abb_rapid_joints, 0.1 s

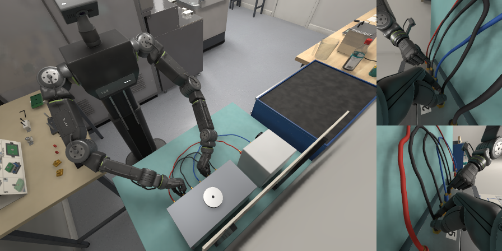R joints 51 15 -77 56 74 -16 -78, 646 -8 65, 70 0 -72, 1 100 1, 0, tips 15 30 105, 16 46 106, 6 38 53, -9 36 47, -19 35 43. L joints 40 28 -54 59 94 -29 -113, 646 148 63, 70 0 -71, 1 100 0, 0, tips 13 -32 105, 13 -48 105, 6 -38 53, -8 -36 47, -18 -35 43. Torso joints 899. Base. Camera 892 -95 921, -52 33 -79, 60 80 -6
T_ROB_R: MoveAbsJ [50.8,15.5,-76.5,55.7,74.2,-15.9,-77.8], vmax, fine, tool0;
T_ROB_R: g_MoveTo 0.0;
T_ROB_R: Set_thumb [14.8,30.1,105.5];
T_ROB_R: Set_index [16.0,46.1,106.5];
T_ROB_R: Set_middle [5.7,37.7,53.1];
T_ROB_R: Set_ring [-8.5,36.4,47.0];
T_ROB_R: Set_little [-18.6,35.2,43.1];
T_ROB_L: MoveAbsJ [40.4,28.0,-54.3,59.4,93.9,-28.9,-113.4], vmax, fine, tool0;
T_ROB_L: g_MoveTo 0.0;
T_ROB_L: Set_thumb [13.0,-32.3,104.5];
T_ROB_L: Set_index [13.3,-48.5,105.2];
T_ROB_L: Set_middle [5.9,-37.7,52.6];
T_ROB_L: Set_ring [-8.3,-36.3,47.4];
T_ROB_L: Set_little [-18.2,-35.3,43.1];
Set_torso [899.0];
Set_base [0.0,0.0,0.0];

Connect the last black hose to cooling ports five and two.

T_ROB_R: MoveAbsJ [50.6,15.7,-76.5,56.2,73.0,-15.9,-76.6], vmax, fine, tool0;
T_ROB_R: g_MoveTo 0.3;
T_ROB_R: Set_thumb [14.5,45.6,100.3];
T_ROB_R: Set_index [16.4,30.1,100.2];
T_ROB_R: Set_middle [5.6,37.7,53.7];
T_ROB_R: Set_ring [-8.6,36.6,46.8];
T_ROB_R: Set_little [-18.3,35.2,43.2];
T_ROB_L: MoveAbsJ [40.2,28.3,-54.4,60.0,93.7,-28.7,-113.0], vmax, fine, tool0;
T_ROB_L: Set_thumb [13.6,-45.3,99.7];
T_ROB_L: Set_index [15.3,-37.0,101.1];
T_ROB_L: Set_middle [5.8,-37.7,52.5];
T_ROB_L: Set_ring [-8.4,-36.4,47.2];
T_ROB_L: Set_little [-18.0,-35.3,43.1];
